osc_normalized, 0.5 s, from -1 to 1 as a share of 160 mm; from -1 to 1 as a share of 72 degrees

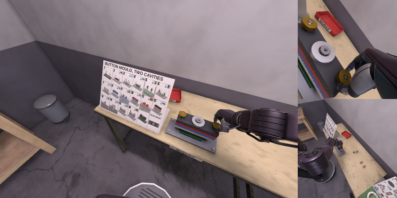R 459 -126 152, 0 -2 -100, 94 35 0, 15, tips 13 20 104, 12 59 105, 6 37 53, -8 36 47, -18 35 43. Base. Camera 124 32 560, 63 30 -72, 43 -90 0

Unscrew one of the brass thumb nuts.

[0.000, -0.001, 0.013, 0.000, 0.000, 0.000, 1.00, 0.000, 0.000, 0.000, 0.000, 0.000, 0.000, 0.000, 0.000, 0.000, 0.000, 0.000, 0.000, 0.000, 0.000, 0.000, 0.000, 0.000, 0.000]
